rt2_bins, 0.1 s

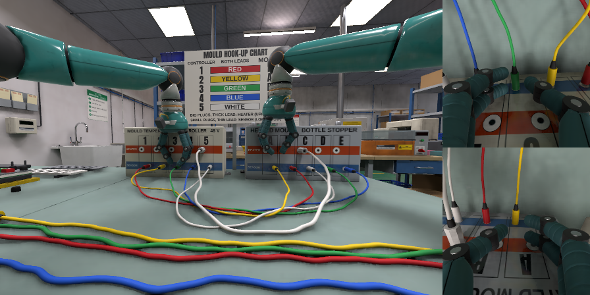R 625 -128 101, 13 0 -99, -8 100 -1, 20, tips 0 -19 145, 12 18 147, -12 18 146. L 633 178 64, 14 0 -99, 13 99 1, 19, tips 0 19 145, 12 -17 147, -12 -18 147. Base. Camera 182 6 126, 100 6 -5, 6 -100 0

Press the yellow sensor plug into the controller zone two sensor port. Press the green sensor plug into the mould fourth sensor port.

0 128 120 135 128 128 128 216 128 128 128 128 128 128 128 128 128 128 131 129 128 128 128 217 128 128 128 128 128 128 128 128 128 128 128 128
